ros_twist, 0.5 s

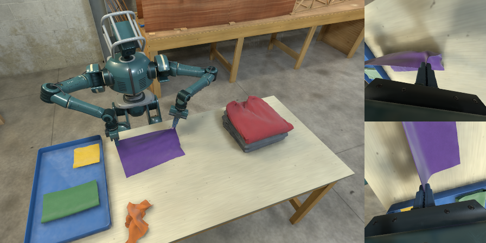R 408 -158 926, 11 1 -99, 99 5 11, 2. L 379 203 953, 13 -34 -93, 37 89 -27, 2. Base. Camera 1326 -28 1938, -68 20 -70, 29 96 0

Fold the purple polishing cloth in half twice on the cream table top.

right_twist: {linear: {x: -0.014, y: -0.002, z: -0.014}, angular: {x: 0.00, y: 0.02, z: 0.00}}
right_gripper: {position: 0.000}
left_twist: {linear: {x: -0.014, y: -0.001, z: -0.013}, angular: {x: 0.00, y: 0.02, z: 0.01}}
left_gripper: {position: 0.000}
cmd_vel: {linear: {x: 0.000, y: 0.000}, angular: {z: 0.000}}
